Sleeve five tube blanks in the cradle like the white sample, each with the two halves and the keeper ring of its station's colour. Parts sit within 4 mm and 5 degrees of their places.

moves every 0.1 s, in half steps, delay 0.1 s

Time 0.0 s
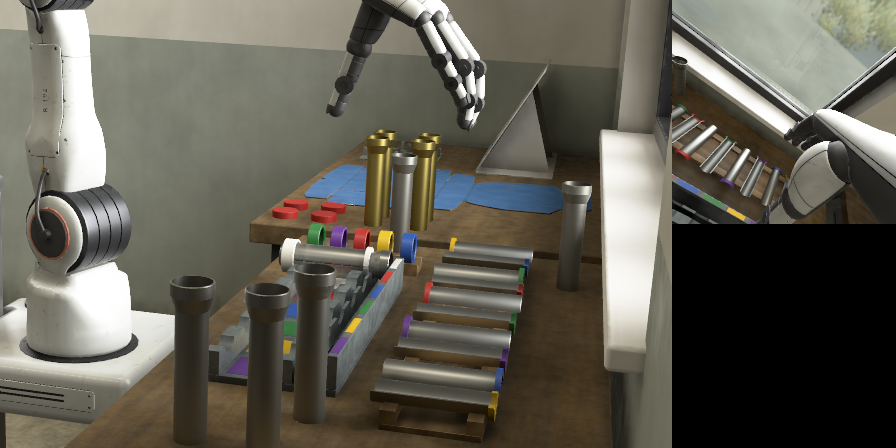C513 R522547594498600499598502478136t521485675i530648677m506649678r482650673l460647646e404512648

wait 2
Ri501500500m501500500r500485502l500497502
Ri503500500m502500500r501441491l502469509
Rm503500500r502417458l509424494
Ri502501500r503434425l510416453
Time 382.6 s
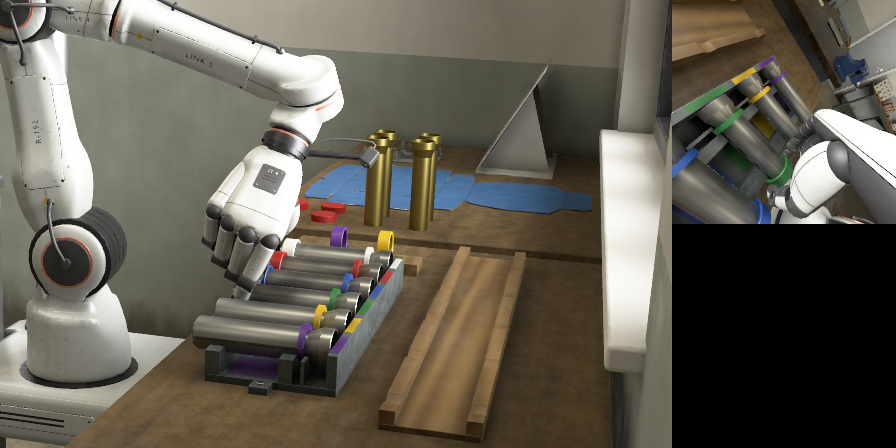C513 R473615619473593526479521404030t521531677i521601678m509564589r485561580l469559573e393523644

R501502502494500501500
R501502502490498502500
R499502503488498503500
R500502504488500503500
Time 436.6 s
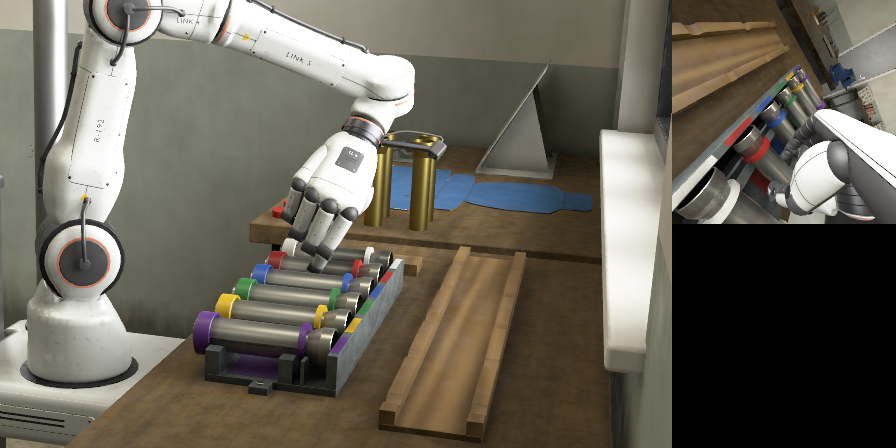C513 R498614654467593518479512403021t521537677i521596678m509562605r486557594l470556585e427522648

Rt500502499i500497499
Rt501506499i501494499m500500497r500501497l500500497
Rt501510498i501491498m500500495r500500496l501501496
Rr500500496
Rt501510498i501490498m500500495r500500496l501501496
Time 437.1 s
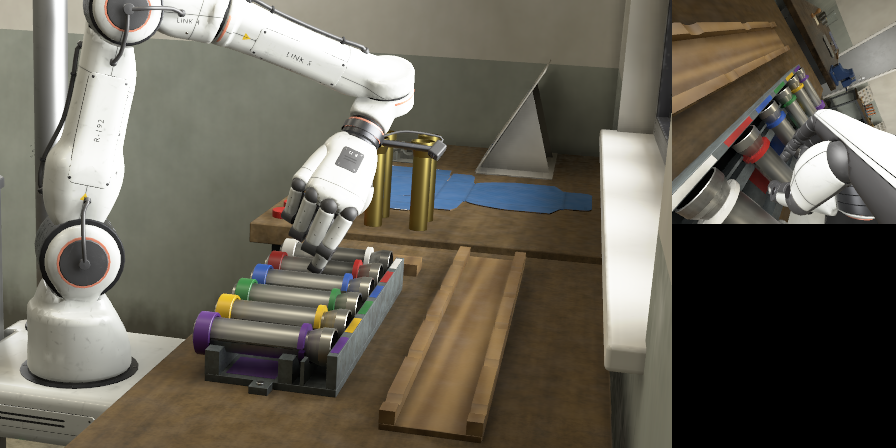C513 R498614654467593518479512403019t522538676i522595678m509562601r486557590l470556581e427522648

Rm500500496r500500496
Rm500500496r500501496l500501497
Rm500500496r500501496l500501497
R500500500494500501500m500500496r500501496l500501497
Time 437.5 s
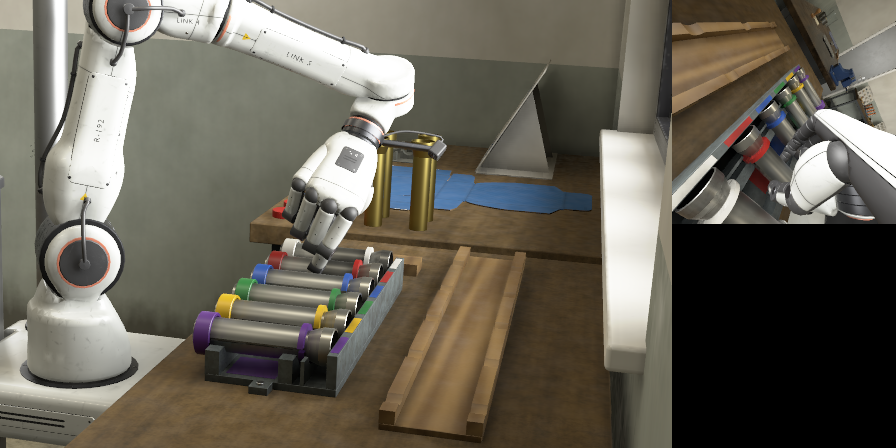C513 R498614654467593518479512403019t522538676i522595678m509562595r486558585l470558577e427522648

R501500502490500502500m500500496r500501496l500501497
R502500504488500503500m500501496l500501497
R501500502486500504500r499502498
R499500503486500502500m500502498r499502498
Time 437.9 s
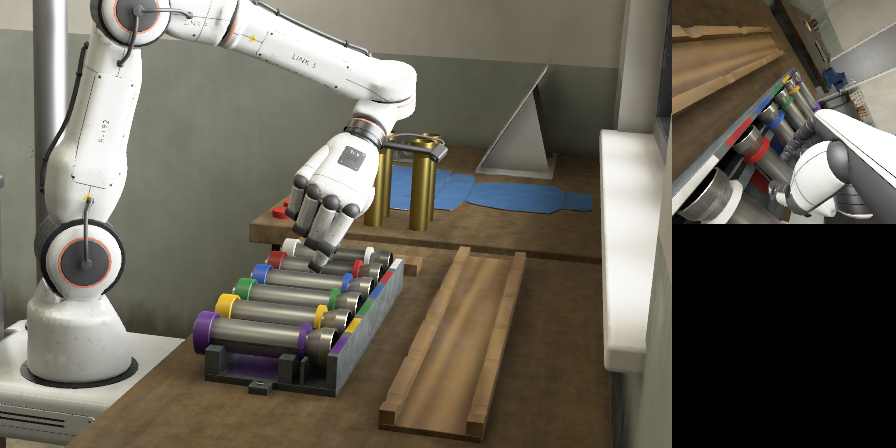C513 R498614655465593510478502402020t521538676i522594678m509563590r486559581l469559573e430523650

R500500504486500502500
R502500504486500504500
R501502502487500506500
R499502503486500504500
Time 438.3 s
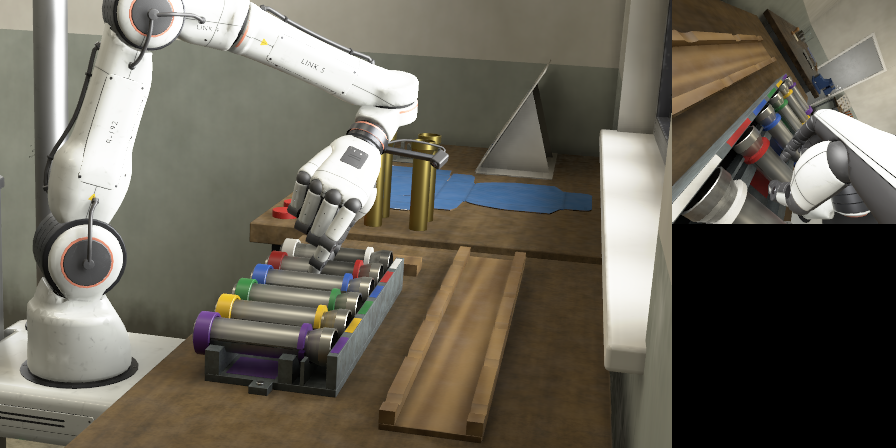C513 R499614655463593500479491403020t521538676i522594678m509564589r486560580l469559572e435524652

R499502503488500503500
R501502502488500503500
R501502502486500504500
hold
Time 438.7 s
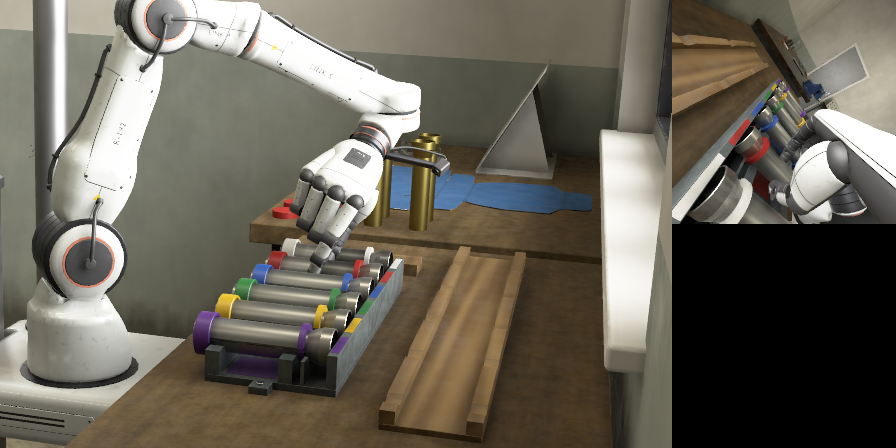C513 R499614655461592491479481404020t521538676i522594678m509564589r486560580l469559572e438526655

hold
hold
R497500499496500502500
R498500501492500502500
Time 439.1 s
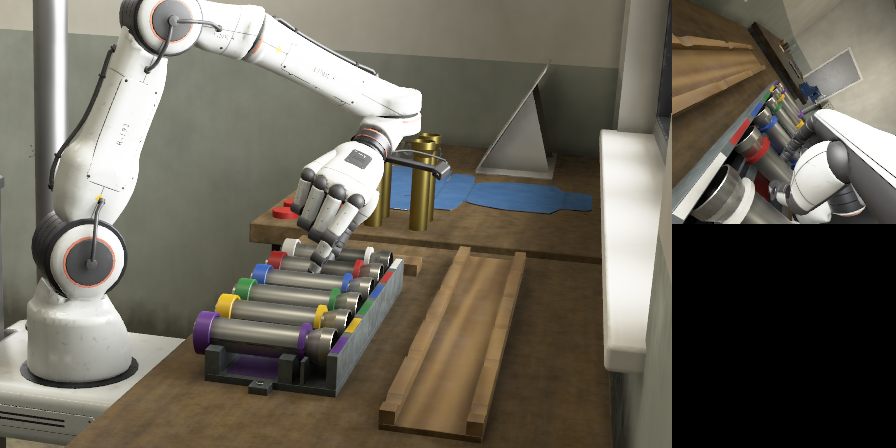C513 R499614655460591489479479404020t521538676i522595678m509564589r486560580l469559572e439526656

hold
hold
R497500497503500501500
R496500495508500498500
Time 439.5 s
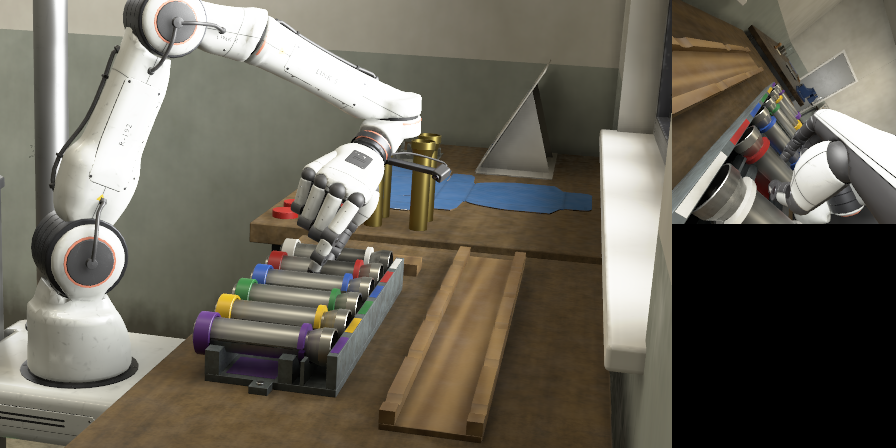C513 R499614656460591487479477405020t521538676i522595678m509564589r486560580l469559572e440526656

R495500494512500497500
R496498495512500497500
R497498497508500498500
hold
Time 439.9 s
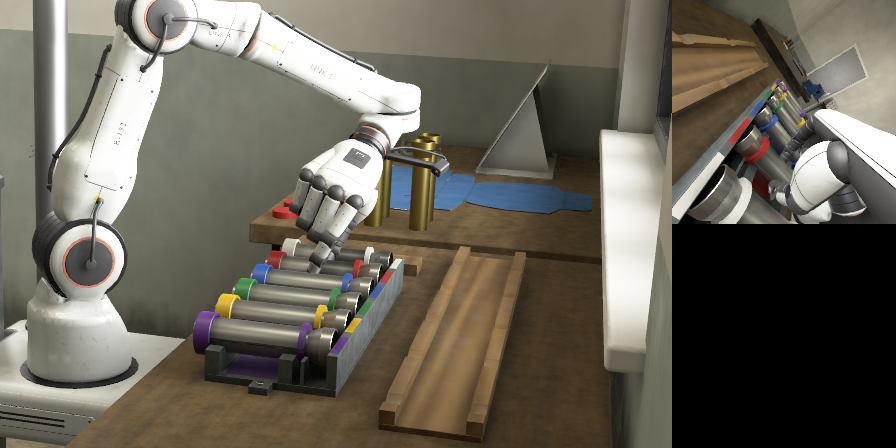C513 R499614655461592494479485403020t522538676i522594678m509564589r486560580l469559572e437525654

hold
Rt501505499i501494498
Rt500501500i500499500
Rt500499500i500501500
Rt500498500i500501500
Rt500498500i500502500
Rt500498500i500502500
Rt500493500i500508500m500499505r500499502l501498503
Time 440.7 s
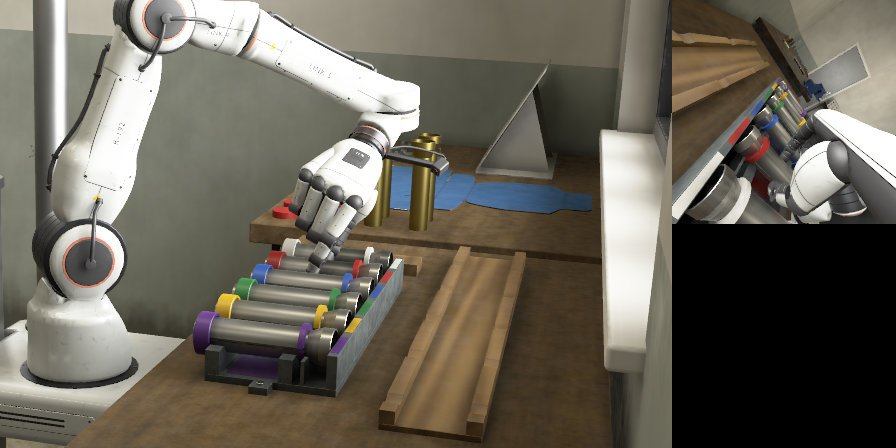C513 R498614655461592494479485403024t522536676i521597678m509564589r486560580l469559572e437525654

Rm500498510r500499505l501496504
Rm500497511r500496507l501498507
Ri500501500m499500508r500498508l500499505
Rm499500506r500499506
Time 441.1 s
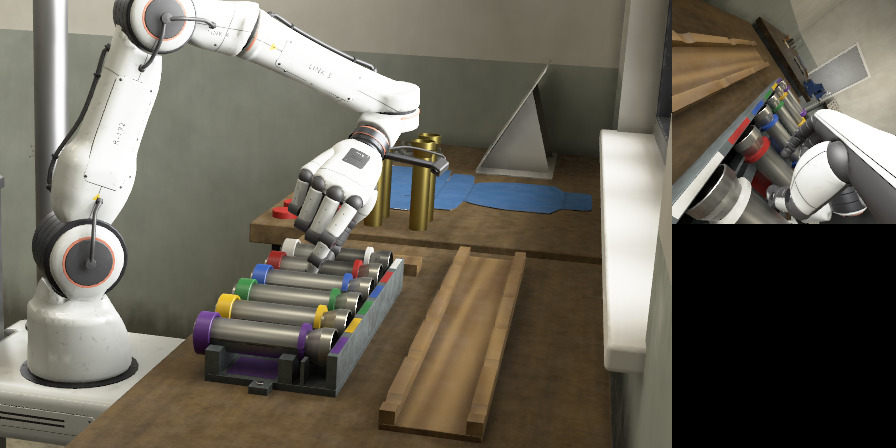C513 R498614655461592494479485403032t521529676i521605678m509561600r486557587l470556579e437525654

Rr500501505l500500502
Rr500500503l501500502
Rm500500501r500500503l501500502
Rl501500503
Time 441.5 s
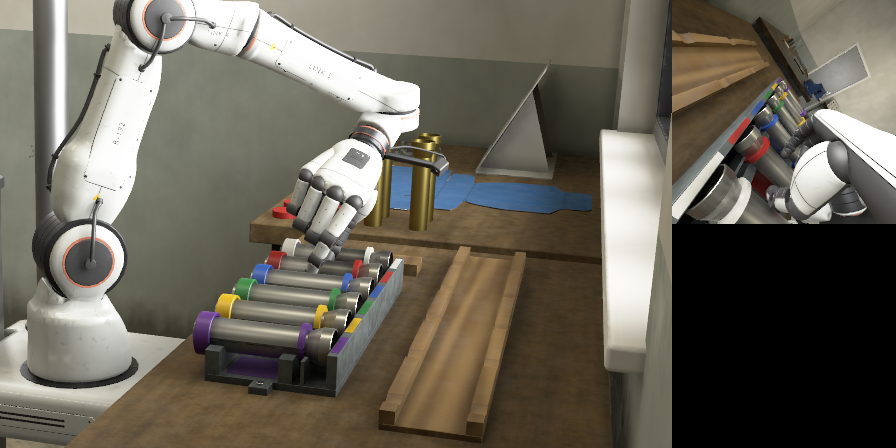C513 R498614655461592494479485403033t521529676i522605678m508561604r486557593l469556582e437525654

hold
hold
hold
hold
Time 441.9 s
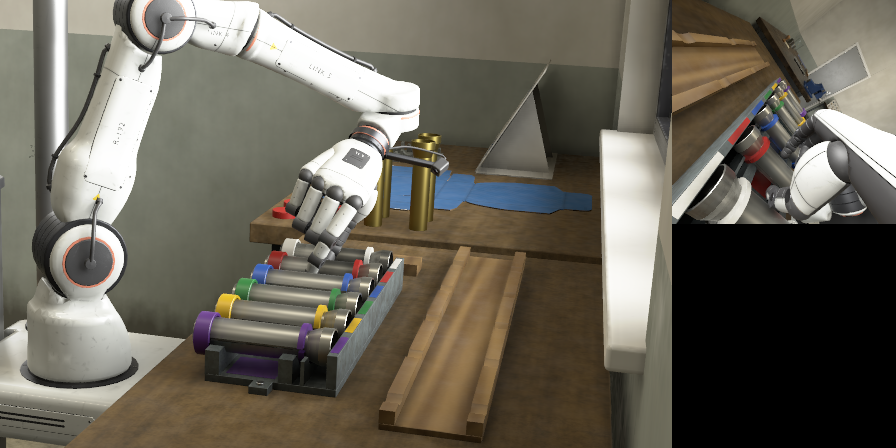C513 R498614655461592494479485403033t521529676i522605678m509561605r486557594l470556584e437525654

hold
hold
hold
hold
hold
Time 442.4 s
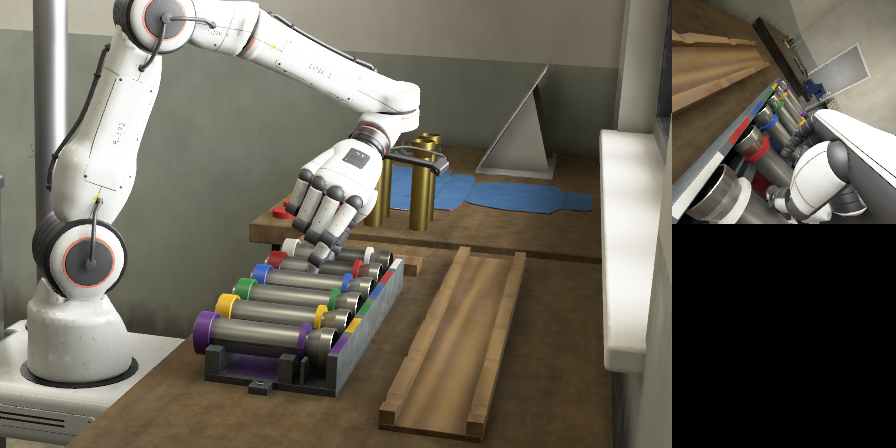C513 R498614655461592494479485403033t521529676i522605678m509561605r486557594l470556584e437525654

hold
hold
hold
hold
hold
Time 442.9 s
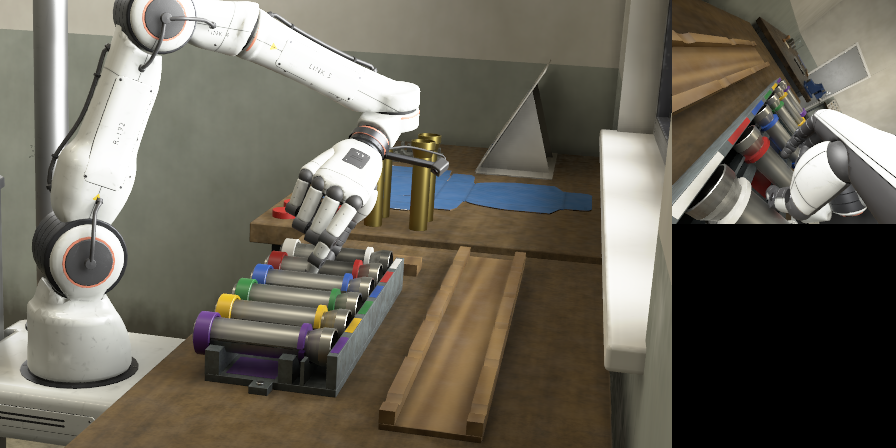C513 R498614655461592494479485403033t521529676i522605678m509561605r486557594l470556584e437525654

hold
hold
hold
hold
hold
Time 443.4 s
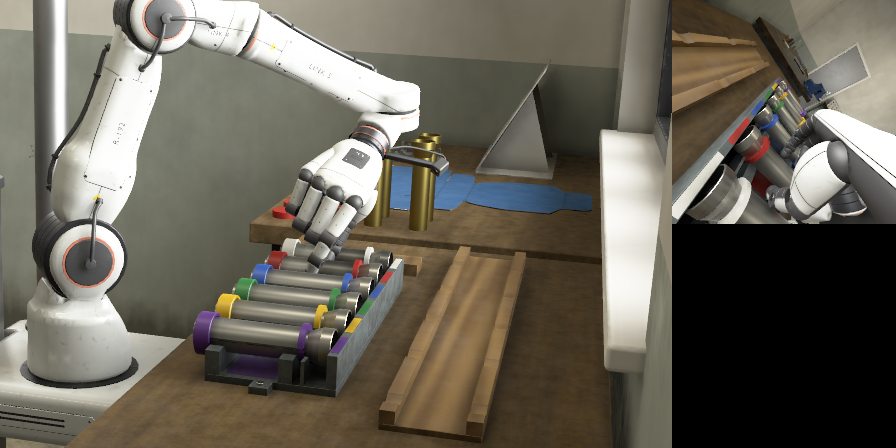C513 R498614655461592494479485403033t521529676i522605678m509561605r486557594l470556584e437525654

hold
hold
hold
Rt500501501i500497500
Rt500504501i500494500
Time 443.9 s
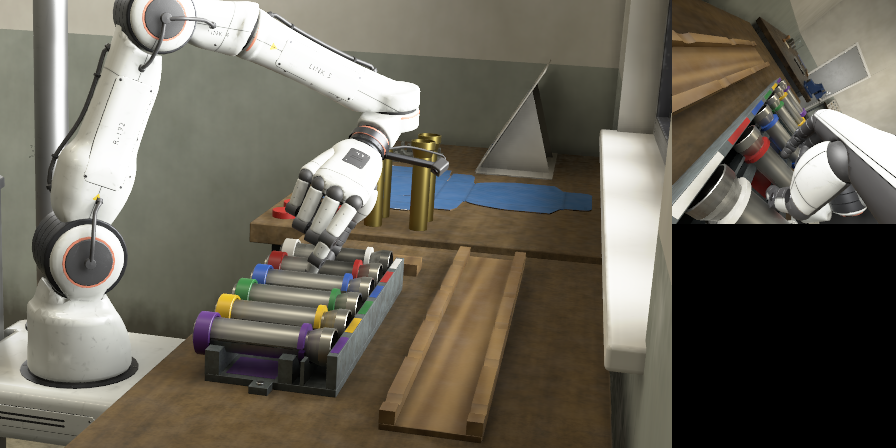C513 R498614655461592494479485403032t521529676i522604678m509561605r486557594l470556584e437525654

Rt500505500
Rt500506500i500494500
Rt500505500i500494500
Rt500504500i500494500
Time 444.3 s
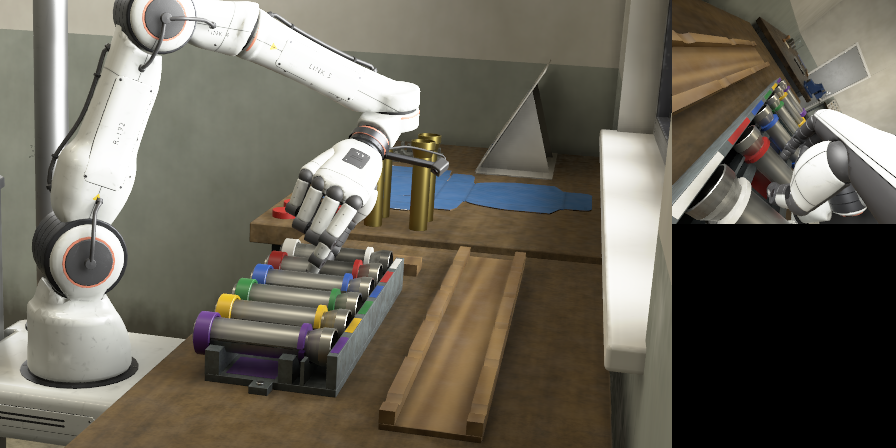C513 R498614655461592494479485403022t522536677i522597678m509561605r486557594l470556584e437525654

Rt499505500i499494500
Rt500503499i500496499r500500499
Rt500506498i500493498m500501498r500500497l500500498
Rt501510497i501490497m500500495r500500496l501500496
Rr500500496l501501496
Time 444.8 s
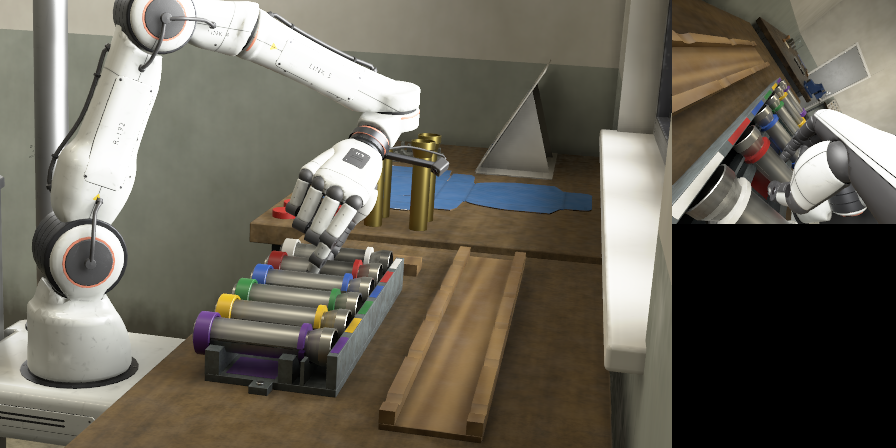C513 R498614655461592494479485403020t521537676i522595678m509562603r486557592l470556583e437525654

Rt501510498i501489497m500500495r500500496l501501496
Rt501510498m500500496r500500496l501501497
Ri501490498m500500496r500501496l500501497
Rm500500496r500501496l500501497
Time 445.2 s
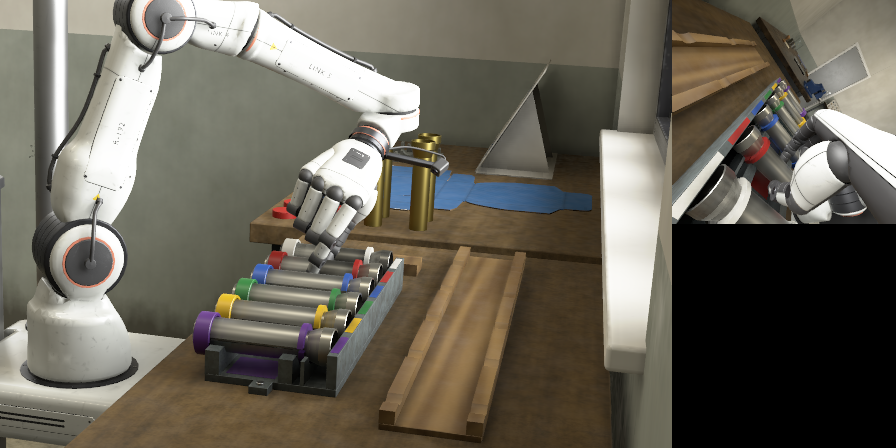C513 R498614655461592494479485403019t521538676i521594678m509562597r486557587l470557578e437525654

Rm500500496r500501496l500501497
R497498499496500500500m500500496r500501496l500501497
R498498501492500502500m500501496l500501497
R501500502490500502500r499502498l500501498
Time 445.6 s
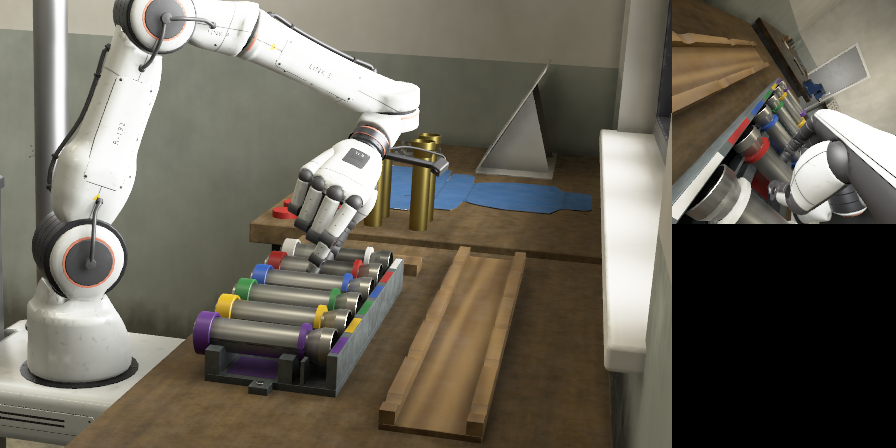C513 R498614655461592492479483404019t522538676i521594678m509562592r486558582l469559574e438525655

R501500502488500503500m500502498r499502498
R501500502488500503500
R501502502490500502500
R500502500494500501500
